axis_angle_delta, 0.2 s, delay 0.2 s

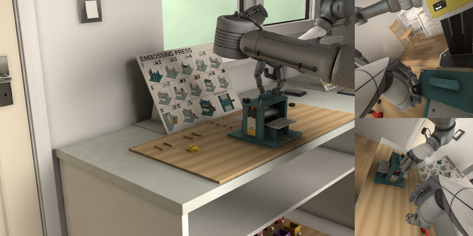R 566 -252 957, 0 0 -100, 50 86 0, 28, tips 15 29 134, 26 73 135, 7 73 135, -11 43 71. L 588 -48 912, 1 2 -100, 72 69 2, 24, tips 15 -30 134, 26 -71 136, 7 -69 134, -11 -44 65. Base. Camera -282 1229 1281, 69 -67 -29, -70 -71 -3

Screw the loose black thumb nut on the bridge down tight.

right position: 0.0 -0.1 0.0; gripper: 2.8; thumb: 0.0 0.0 0.0; index: 0.0 0.0 0.0; middle: 0.0 0.0 0.0; ring: 0.0 0.0 -0.1
left position: 0.0 0.0 0.0; rotation: -0.01 0.00 1.00 46.0; gripper: 2.9; thumb: 0.0 0.1 0.0; index: -0.1 -0.3 0.0; middle: 0.0 -0.5 0.1; ring: 0.0 0.1 0.5
base: 0.0 0.0 0.0
